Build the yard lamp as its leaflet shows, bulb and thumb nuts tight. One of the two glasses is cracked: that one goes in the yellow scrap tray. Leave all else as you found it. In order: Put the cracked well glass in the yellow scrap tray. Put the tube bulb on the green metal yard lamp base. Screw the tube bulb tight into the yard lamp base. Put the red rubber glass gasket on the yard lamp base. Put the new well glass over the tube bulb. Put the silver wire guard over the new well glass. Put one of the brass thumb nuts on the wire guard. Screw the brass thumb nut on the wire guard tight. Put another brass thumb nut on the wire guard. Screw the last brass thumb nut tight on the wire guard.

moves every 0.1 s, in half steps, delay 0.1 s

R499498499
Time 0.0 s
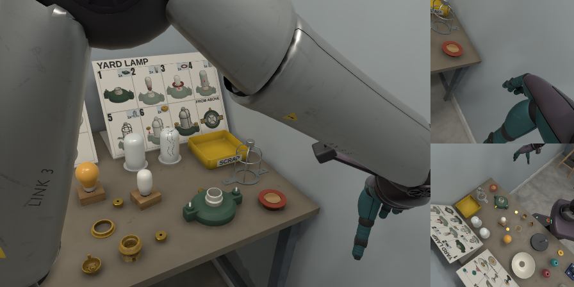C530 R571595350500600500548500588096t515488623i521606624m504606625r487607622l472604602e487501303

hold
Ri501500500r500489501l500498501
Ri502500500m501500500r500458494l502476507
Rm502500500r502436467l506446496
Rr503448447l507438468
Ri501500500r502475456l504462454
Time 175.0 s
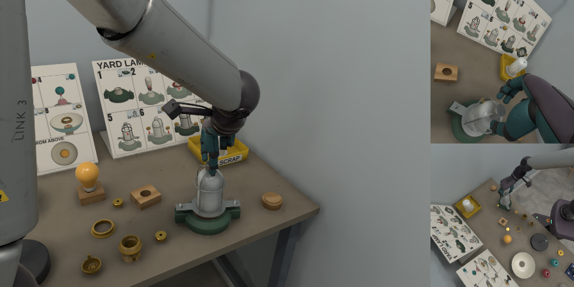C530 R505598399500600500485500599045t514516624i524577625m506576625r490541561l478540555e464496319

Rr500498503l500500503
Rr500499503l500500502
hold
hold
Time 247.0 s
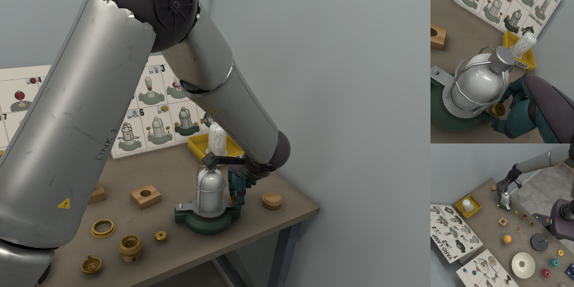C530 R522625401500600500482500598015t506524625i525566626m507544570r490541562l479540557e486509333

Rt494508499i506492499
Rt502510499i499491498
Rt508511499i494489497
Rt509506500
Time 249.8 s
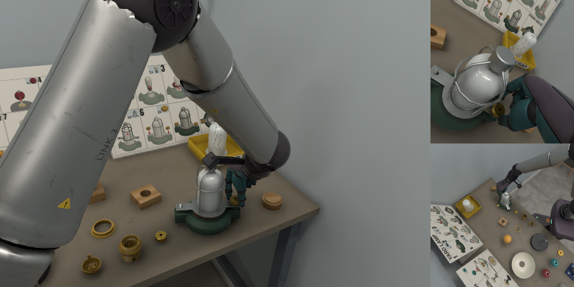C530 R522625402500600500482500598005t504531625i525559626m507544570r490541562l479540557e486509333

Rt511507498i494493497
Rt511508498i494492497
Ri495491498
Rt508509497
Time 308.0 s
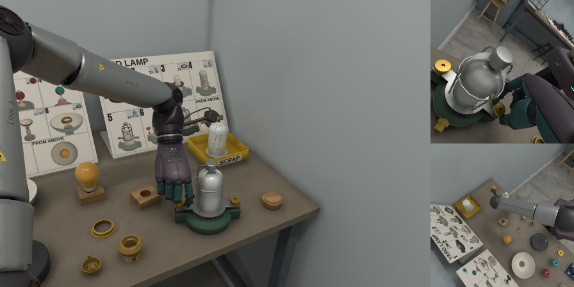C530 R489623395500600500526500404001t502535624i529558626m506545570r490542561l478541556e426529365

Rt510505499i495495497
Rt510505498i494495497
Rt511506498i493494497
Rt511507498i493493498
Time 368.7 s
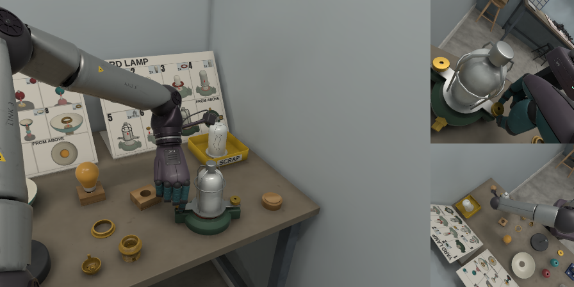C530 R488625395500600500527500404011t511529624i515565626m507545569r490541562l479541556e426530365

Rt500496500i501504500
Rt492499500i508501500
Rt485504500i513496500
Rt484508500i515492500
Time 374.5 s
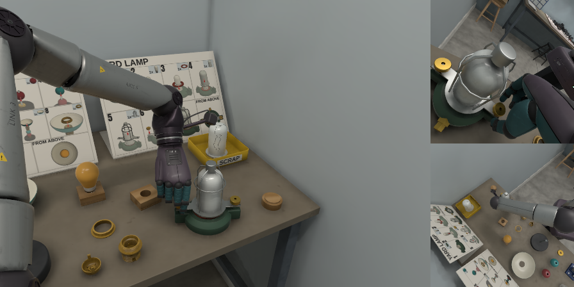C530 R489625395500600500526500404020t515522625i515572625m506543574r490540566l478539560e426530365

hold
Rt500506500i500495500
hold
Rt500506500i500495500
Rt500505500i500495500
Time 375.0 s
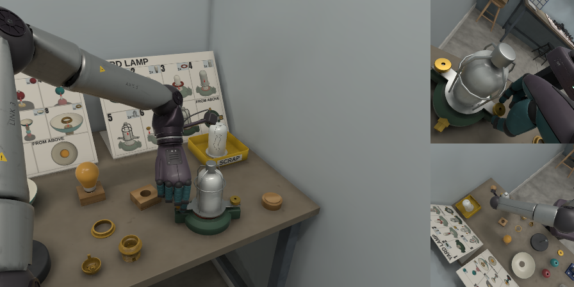C530 R489625395500600500526500404012t515527625i515567626m506543574r490540566l478539560e426530365

R500498497t500500499i500495500
Ri500497500
Rt500506498i500495498m500500499
Rt500512498i501491497m500500497r500500497l500500498
Rt501515497i502487496l501500497
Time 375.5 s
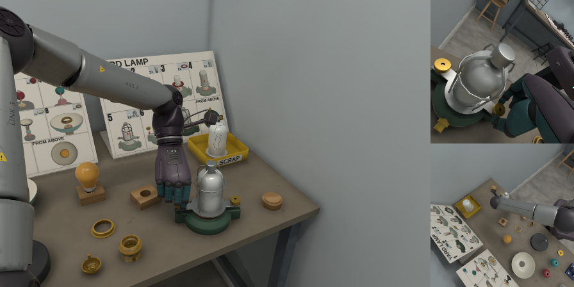C530 R489625395500600500526500404011t515528624i515565625m506543574r490540566l478539560e426530365

Rm500500497r500500497
Rt501514496m500500497r500500497l501501497
Rm500500497r500500497
Rm500500497l500500498
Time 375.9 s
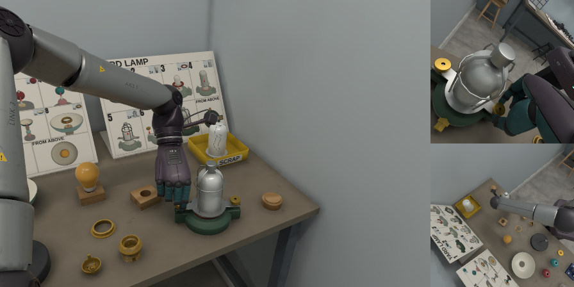C530 R489625395500600500526500404010t515529624i515564625m506544570r490540562l479540556e426530365

Rm500500497r500500497l500500498
hold
Rm500500497r500501497l500501498
hold
Rm500500497l500501498
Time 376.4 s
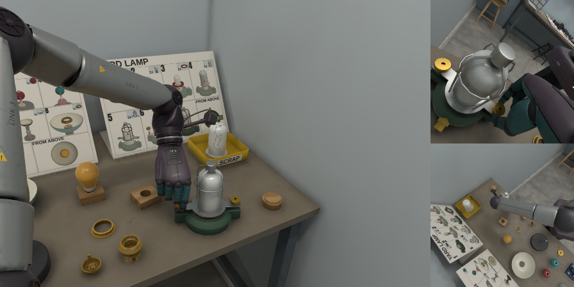C530 R489625395500600500526500404010t515529624i515565625m506544566r490540558l479541553e426530365

hold
Rm500501498r500501499
hold
hold
Rr499501499
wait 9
R500498497500508500500
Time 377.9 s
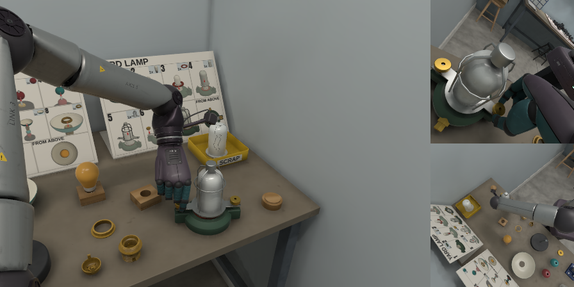C530 R489625395500600500526500404010t515529624i515565625m506545563r489542556l478541551e426530365

R500498497500520500500
R501498499501532501500
R500498497501538501500
R500498497500540500500
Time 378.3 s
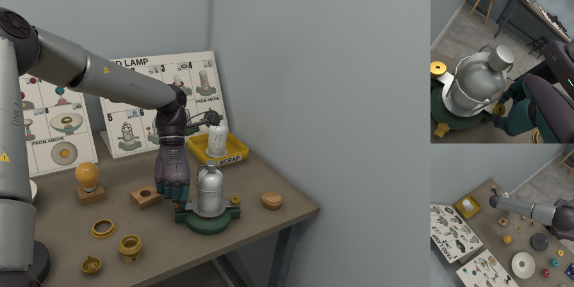C530 R489625395500600500513500401010t513529624i516565625m506545563r489542556l478541551e428531367

R500498497500540500500
R501498499500542500500t505513496r500501500
R501498499501542501500
R501498499501542501500
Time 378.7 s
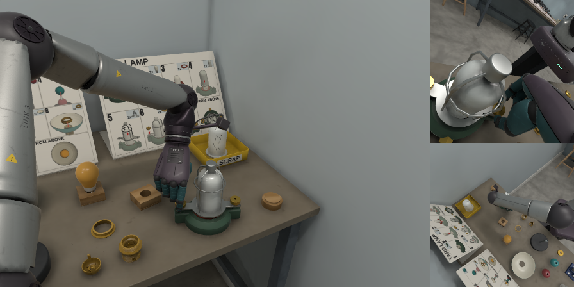C530 R489625395500600500490500401010t512529624i516564625m506545563r490543556l478541551e432533369

R503498497500540500500
R503498497500540500500t508513497
R503498497500542500500
R503498497501542501500
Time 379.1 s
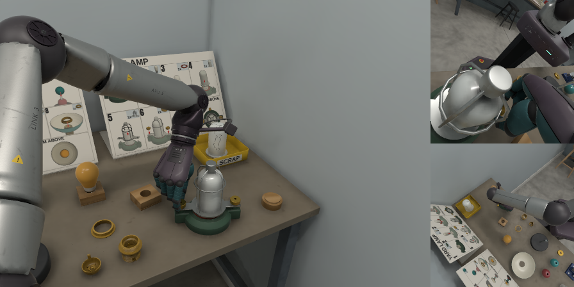C530 R489625395500600500465500406010t512529624i516564625m506545563r490543556l478541551e436534370

R501498499501542501500
R503500497500542500500
R504500496500536500500
R504498496t509513497i501489497
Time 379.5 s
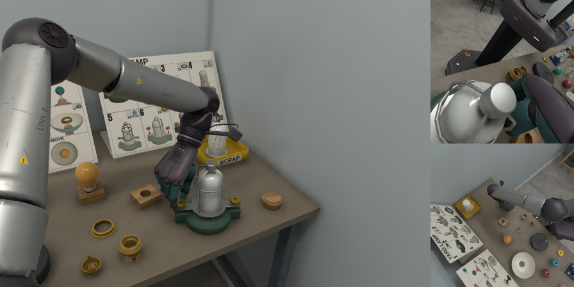C530 R488625396500600500445500416009t511530624i516564625m506545563r490543556l478541551e440535371

hold
hold
hold
R500498497500500500500t508510498i500492498
Rt503503499i500497499
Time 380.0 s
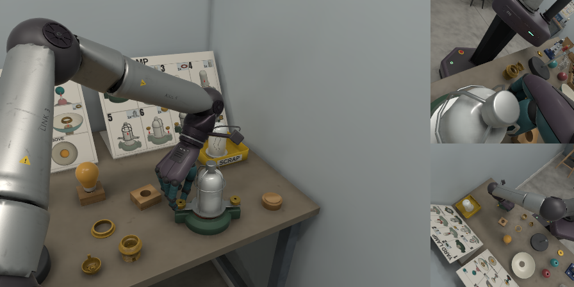C530 R488625396499600500443500418009t511530624i515564625m506545563r490543556l478541551e440535371

Rt500499500i500501500
Rt500497500i501503500
Rt500496500i501504500
Ri500503500
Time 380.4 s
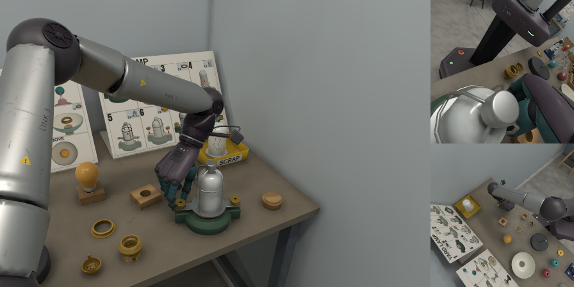C530 R488624395500600500443500418015t511526624i516568625m506545563r490543556l478541551e440535371

hold
Rt502499500m500499505r500499502l500499502
Rt503499500m500498507r500498506l500498505
Rm500498508r500499504l500499504
Rt502500500m500500506
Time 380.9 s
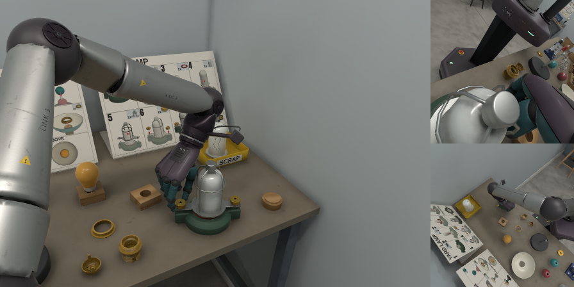C530 R488624395500600500443500418016t513524624i515569625m506543569r490541561l478540555e440535371

Rm500500502r500500502l501500502
Rm500500502
Rm500500502l500500502
Rr500500502l500500502
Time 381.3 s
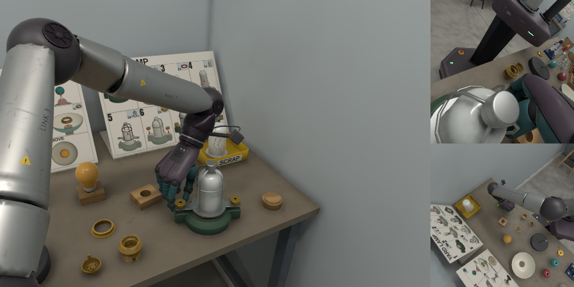C530 R488624395500600500443500418016t514524624i515569625m507543573r490541563l478540557e440535371

Rr500500502
Rm500501501r500500502
Rr500500502l500500501
hold
Rr500499501
Rl501499500
hold
R501500499500486500500
R501500499500462500500
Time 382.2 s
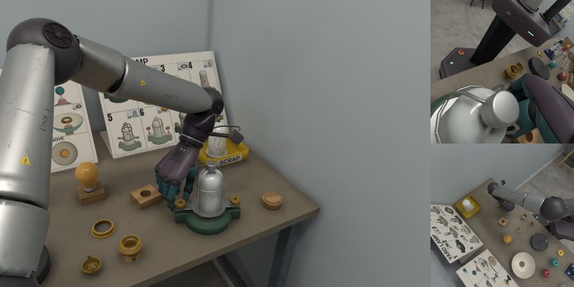C530 R488624395500600500444500417016t514524624i515569625m507543574r490540566l479539559e440535371

R503500500500438500500
R501498499500424500500
R501498499500420500500
R500498500501418499500
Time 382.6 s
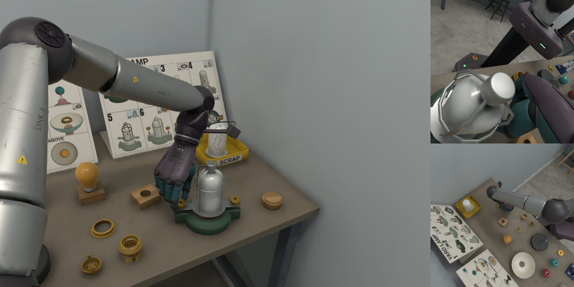C530 R489625396499600500479500402016t514524624i515569625m507543574r490540566l479539559e435533370

R500498500501418499500
R499498499500418500500
R500498497500418500500
R500498497500432500500
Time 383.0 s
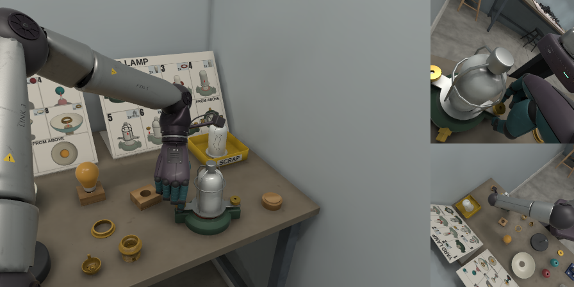C530 R489625396499600500525500403017t514524624i515569625m507543574r490540566l479539559e427529365

R500498497500456500500
R501498499
hold
hold
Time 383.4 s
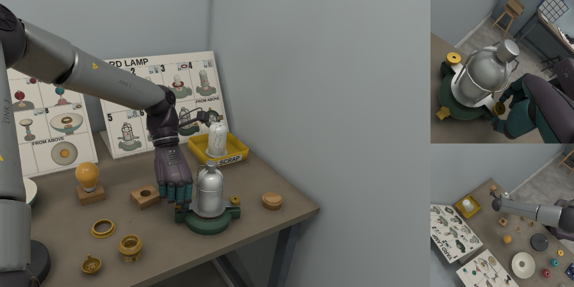C530 R489625396499600500543500410017t514524624i515569625m507543574r490540566l479539559e425527363

hold
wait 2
Rt501504500i500495500
hold
Ri499500500
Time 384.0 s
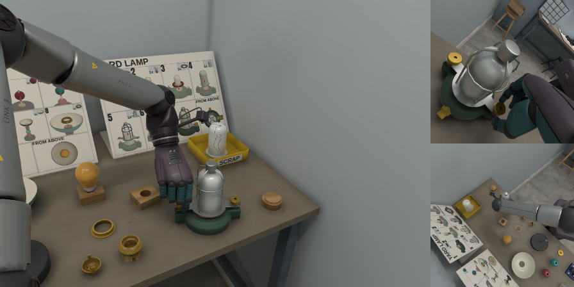C530 R489624396499600500543500410012t515528624i515567626m507543574r490540566l479539559e424527363

Rt500503500
Rt500503500
hold
Rt500499500i500498500
Rt500503499i501493499m500500499
Rt501508498i502489498m500500497r500500497l500501498
Rt501512497i502486496l501500497
Rm500500497r500500497
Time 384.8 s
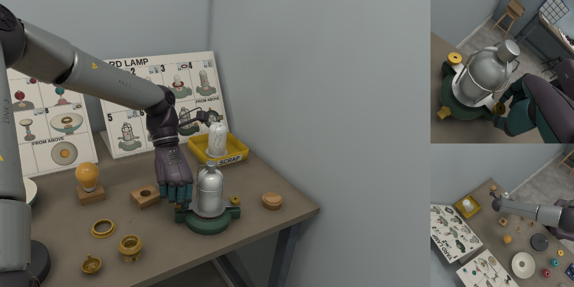C530 R489624396499600500543500410010t515530624i515567626m507544572r490540565l479539558e424527363

Rt501512497i502487496m500500497r500500497l501500498
Rt500508498i501491498m500500497r500500497l500500498
Rt500504499i500494499m500500497l500500498
Ri500494499m500500497r500501497l500500498
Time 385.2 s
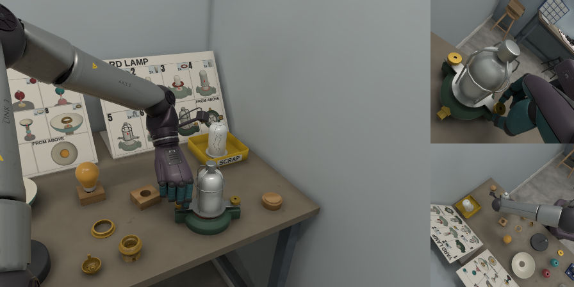C530 R489625396499600500543500410009t515530624i515567625m507544569r490540561l479539555e424527363

Rm500500497l500501499
Rl500501499
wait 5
Rt500505499i501493498r500501500l500501500
Rr500501499
Rt500506499i501492498l500501499
Rm500501499r500501499
hold
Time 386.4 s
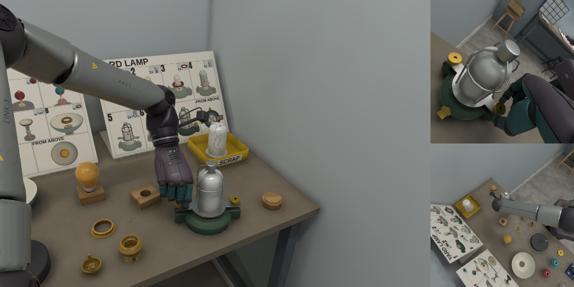C530 R489624396499600500543500410010t515530624i515567625m507545565r490542558l478541552e424527363

R500500497501502499500
R500500497501510499500
R500500497500518500500
R501498499500524500500
R501498499500528500500t501507498i502491498m500500499r500501499l500500499
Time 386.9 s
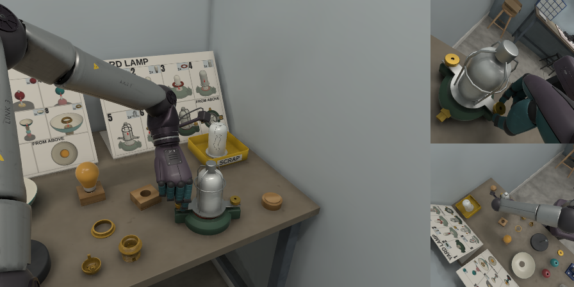C530 R489625396500600500534500406010t514530624i515567625m507545565r490542558l478541552e425528364

R500500497500528500500
R500500497500528500500i501491498
R500498497500528500500t502507498m500500499r499500499
R503498497500530500500i500490498
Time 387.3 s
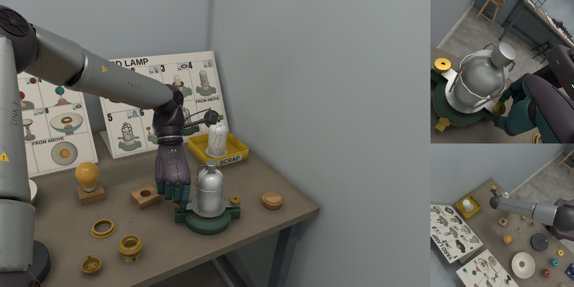C530 R489625396500600500521500402010t514530624i516566625m507545564r490543557l478541551e428530366

R503498497500530500500t503509498
R501498499500530500500t504511497i501488497
R501500499501528501500t505512497i502487496
R500500497501528501500
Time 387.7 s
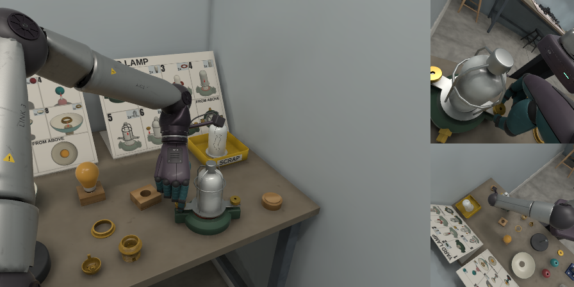C530 R489625396500600500504500400009t512531624i515566625m507545563r489543556l478541551e430532368

R500498497501528501500t506512497
R500498497500530500500t507512497i501488497
R501498499500530500500
R503500497500530500500
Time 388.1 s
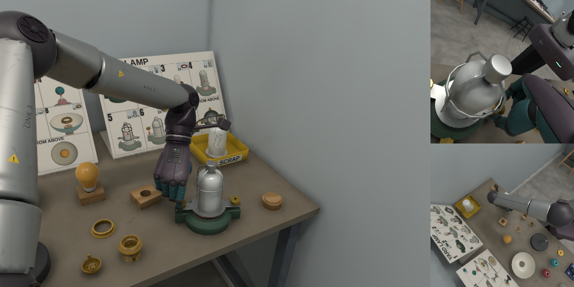C530 R489624396500600500486500401009t512531624i516566625m507545563r489543556l478541551e433533369

R503500497500530500500
R501500496500530500500
R501498496500530500500t509512497
R503498497501530501500
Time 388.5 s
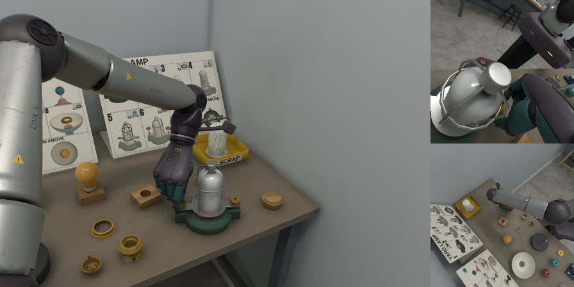C530 R488625396500600500472500404009t512531624i516565625m507545563r489543556l478541551e436533370

R504498496500530500500
R503498497500528500500
R500498497500528500500
R500498497500528500500
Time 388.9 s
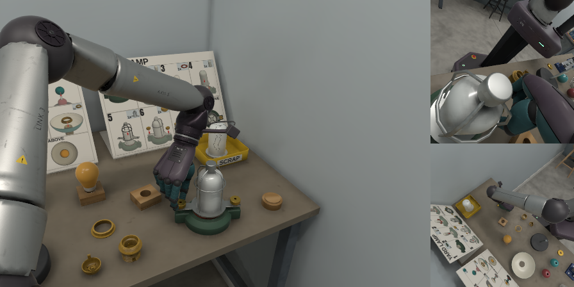C530 R488624396500600500456500410009t514531624i516565625m507545563r489543556l478541551e438534371

hold
R501498496500512500500
Rt508513496i501490497
hold
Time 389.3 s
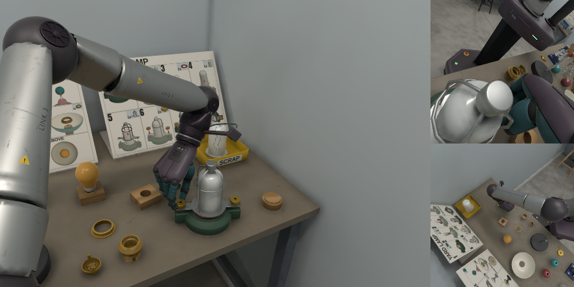C530 R488624396500600500450500414008t514531624i515564625m507545563r489543556l478541551e439534371

hold
R500498497t504506499i501496499
Rt499500500i501500500
Rt500498500i500502500
Rt500496500i500504500
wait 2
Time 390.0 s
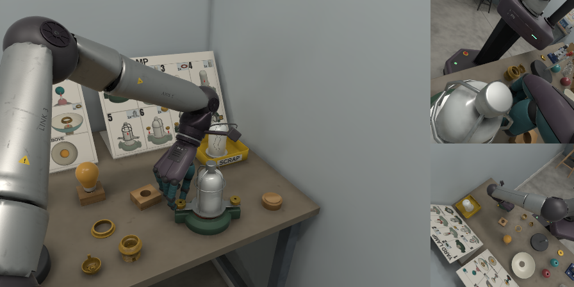C530 R488624396500600500449500414013t514528624i515567625m507545563r489543556l478541551e439534371

Rt501498500m500499504r500498502l501499502
Rm500500506r500499504l500499503
Rm500500506
Rt500499500m499500506r500499506l501499505
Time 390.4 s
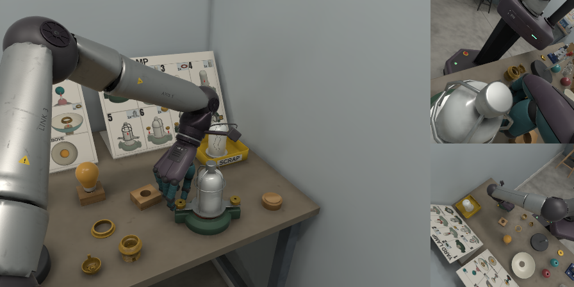C530 R488624396500600500449500414016t515525624i515569625m507544569r489542560l478540554e439534371

Ri500501500m499499505l501499504
Rr501499504l501499504
Rm500500502
Rr500500502l500500502
Rm500500501
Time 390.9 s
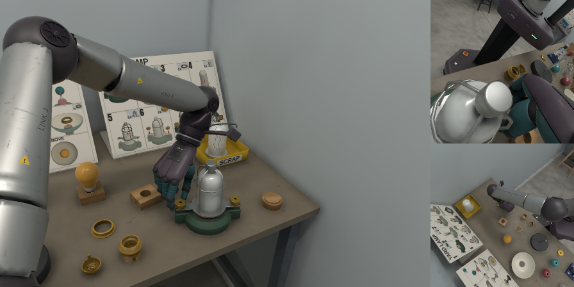C530 R488624396500600500449500414016t515525624i516570625m506543574r490540566l479539560e439534371

Rm500500501
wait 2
R501500499500486500500
R503500500500462500500
R504500501500442500500
R504498501500430500500
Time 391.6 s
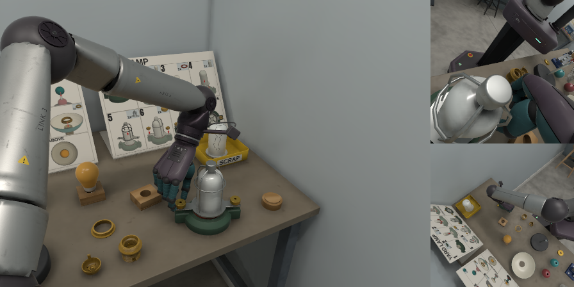C530 R488625396500600500468500405016t515525624i516570625m506543574r490540566l479539560e437534370

R504498501500424500500
R501498501500422500500
R501498501501422499500
R500498500501424499500i499498500
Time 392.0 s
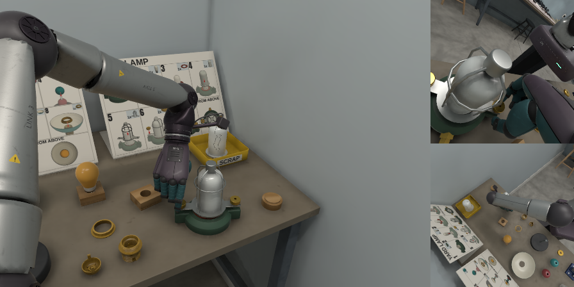C530 R488625397499600500511500401017t515525624i515572625m506543574r490540566l479539560e431531368

R500498500501424499500
R500498500500424500500i500496500
R501498501500422500500i500495499
R503498500500422500500i501494499
